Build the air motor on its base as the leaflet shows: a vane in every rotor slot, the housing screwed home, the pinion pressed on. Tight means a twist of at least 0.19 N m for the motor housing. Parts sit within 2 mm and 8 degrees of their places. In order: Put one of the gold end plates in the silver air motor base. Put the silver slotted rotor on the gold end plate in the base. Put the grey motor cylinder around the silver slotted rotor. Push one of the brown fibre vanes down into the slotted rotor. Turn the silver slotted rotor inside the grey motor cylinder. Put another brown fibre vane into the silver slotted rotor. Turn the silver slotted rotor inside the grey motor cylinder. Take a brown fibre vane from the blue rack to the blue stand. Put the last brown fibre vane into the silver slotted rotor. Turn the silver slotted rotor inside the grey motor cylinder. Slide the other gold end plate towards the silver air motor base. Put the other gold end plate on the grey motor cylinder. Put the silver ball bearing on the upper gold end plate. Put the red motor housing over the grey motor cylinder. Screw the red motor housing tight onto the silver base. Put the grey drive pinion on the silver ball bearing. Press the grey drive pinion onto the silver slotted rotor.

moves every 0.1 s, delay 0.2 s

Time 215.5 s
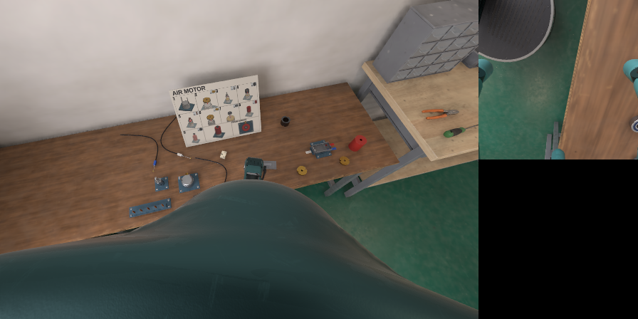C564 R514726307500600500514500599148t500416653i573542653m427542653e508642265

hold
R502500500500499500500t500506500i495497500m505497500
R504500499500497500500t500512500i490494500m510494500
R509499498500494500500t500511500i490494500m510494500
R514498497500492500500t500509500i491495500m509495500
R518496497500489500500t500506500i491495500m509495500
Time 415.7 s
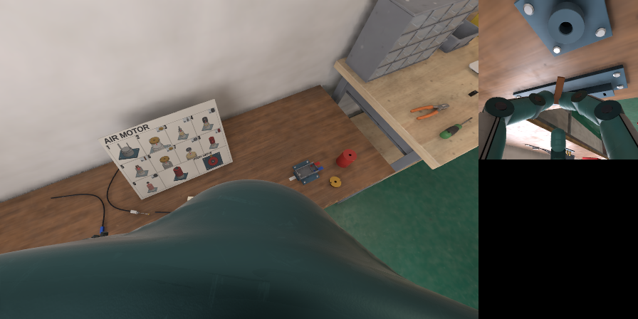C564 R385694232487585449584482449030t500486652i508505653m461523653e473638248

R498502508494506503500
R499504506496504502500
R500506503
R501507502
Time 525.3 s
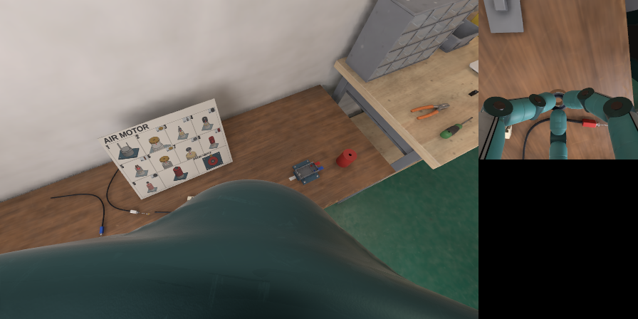C564 R481687277500600500464500407012t500488650i513508650m488507650e534638230

R461485493499481500500
R462485492500481500500
R462485490500481500500
R461486488500482501500
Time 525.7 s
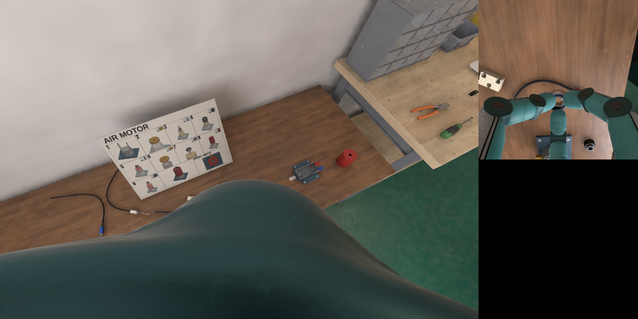C564 R465681274500600500491500400012t500488650i513508650m488507650e526641240

R460488486499483501500
R459489484499484500500
R459488484500484500500
R459487484500485501500
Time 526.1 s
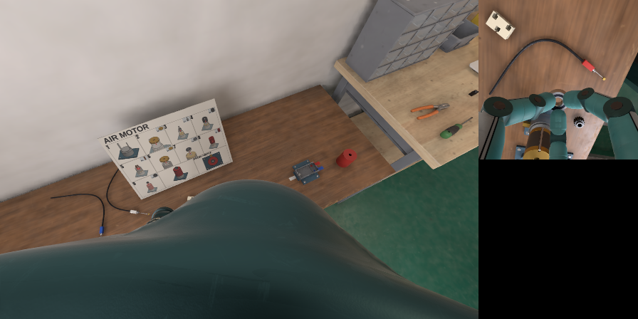C564 R449675269500600500516500401012t500488650i513508650m488507650e514644244

R460490484499486501500
R461493484499488500500
R465496486500491500500
R470498488500493501500
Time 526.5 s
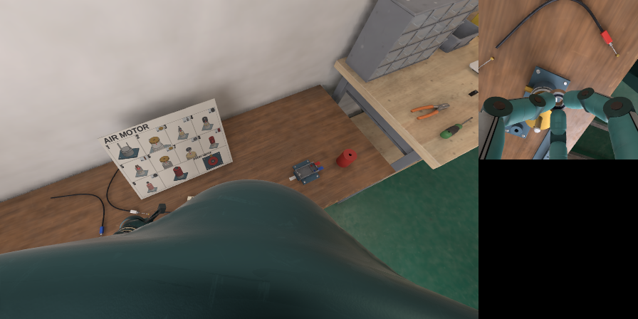C564 R432671262500600500536500407012t500488650i513508650m488507650e499644246

R477501490500495501500
R483503493499496500500
R490504496
R495504498500499501500
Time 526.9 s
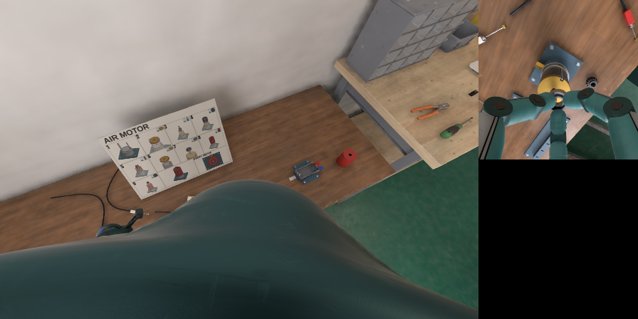C564 R421671257500600500545500411012t500488650i513508650m488507650e488642245

hold
R500501500
hold
hold
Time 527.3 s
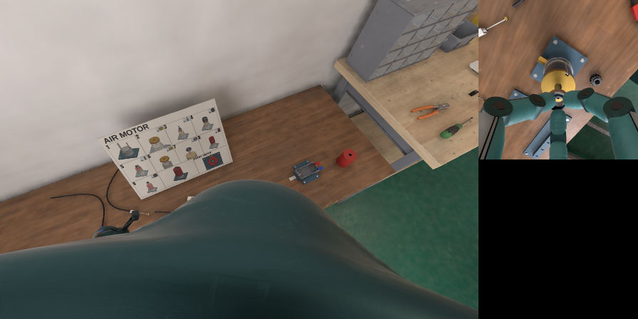C564 R419672256500600500546500411012t500488650i513508650m488507650e487642244

R500501500
R500503500
R500504500
R500503500
R500502500
R501502500
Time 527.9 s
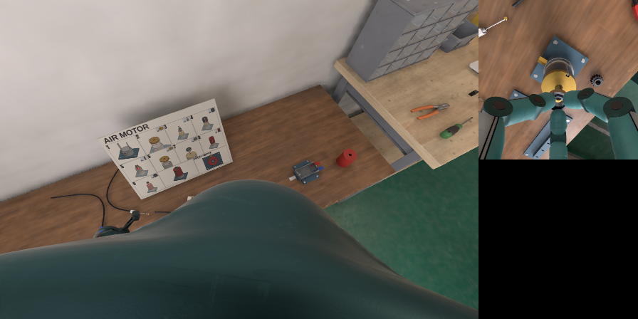C564 R419673256500600500546500411012t500488650i513508650m488507650e487642244

R501503500
R500503500
R500503500
R500502500
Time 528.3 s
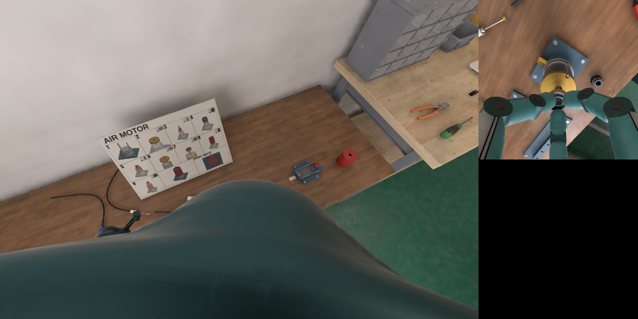C564 R419674257500600500546500411012t500488650i513508650m488507650e488642245

hold
hold
R500501500
R500502500
R500503500
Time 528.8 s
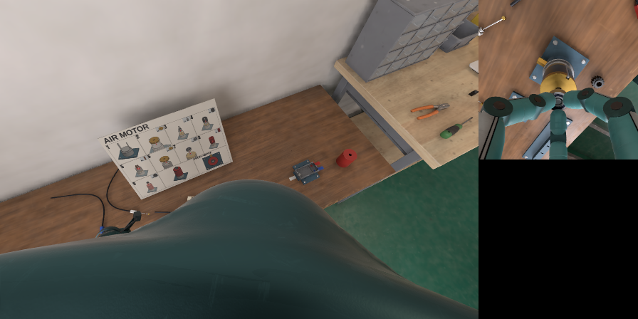C564 R419675256500600500546500411012t500488650i513508650m488507650e488642245

R500503500
R500502500
R500501500
hold
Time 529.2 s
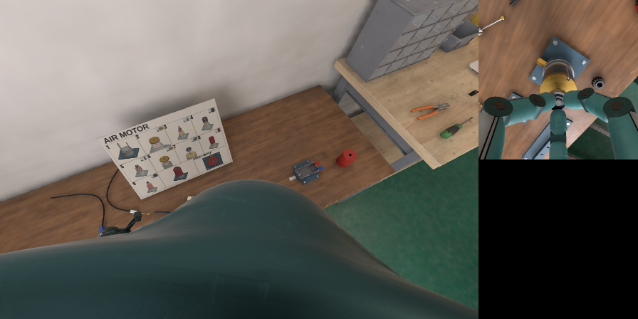C564 R419676256500600500546500411012t500488650i513508650m488507650e488642245

hold
Rt500507497m511494494
Rt500501498i494496496m505497496
Rt500490501i505503500m494503500
Rt500483503i513507502m487508502
Rt500483503i515509503m485509503
